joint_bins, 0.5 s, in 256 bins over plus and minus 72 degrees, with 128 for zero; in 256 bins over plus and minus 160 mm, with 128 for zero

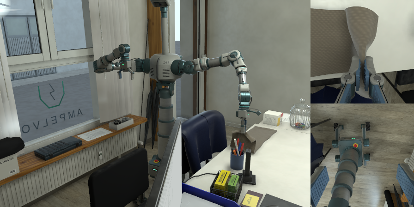R joints 94 36 -61 119 -72 115 -92, 361 -130 1174, 0 0 -100, 0 -100 0, 96. L joints 18 108 -66 91 118 -28 57, 274 703 873, 27 9 -96, 96 -15 25, 4. Torso joints 395. Base. Camera 1949 1033 1539, -83 -48 -27, -49 87 -4

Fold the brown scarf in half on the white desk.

128 128 128 128 128 128 128 255 193 144 68 132 170 129 67 0 127 128 128 128
